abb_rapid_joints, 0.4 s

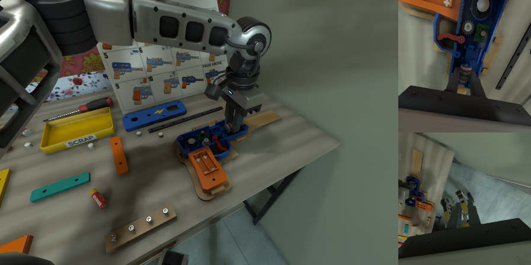R joints -5 136 37 102 -38 101 -129, 321 -269 287, 0 0 -100, -26 -97 0, 15. L joints 108 10 -108 82 -70 78 17, 459 -2 34, 0 0 -100, 77 63 0, 23. Torso joints 255. Base. Head 12 45. Camera 119 17 331, 69 15 -71, 21 -98 0
T_ROB_R: MoveAbsJ [-5.2,135.8,36.8,102.4,-38.4,100.5,-129.5], vmax, fine, tool0;
T_ROB_R: g_MoveTo 15.3;
T_ROB_L: MoveAbsJ [108.0,9.5,-108.1,82.1,-70.1,78.3,17.0], vmax, fine, tool0;
T_ROB_L: g_MoveTo 22.7;
Set_torso [254.9];
Set_base [0.0,0.0,0.0];
Set_head [12.1,45.0];

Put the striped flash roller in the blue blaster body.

T_ROB_R: MoveAbsJ [-5.2,135.8,36.8,102.4,-38.4,100.6,-129.5], vmax, fine, tool0;
T_ROB_L: MoveAbsJ [108.0,9.6,-108.1,82.3,-70.2,78.3,16.6], vmax, fine, tool0;
T_ROB_L: g_MoveTo 37.7;
